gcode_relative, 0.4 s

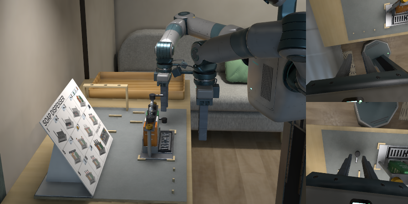R 380 -380 926, 0 0 -100, 44 90 0, 38. L 440 199 1068, 0 -1 -100, -35 -94 1, 40. Base. Camera 932 1351 1661, -26 -89 -37, -96 28 -1

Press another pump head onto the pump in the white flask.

T1 G91 G1 X0.4 Y1.4 Z-44.5
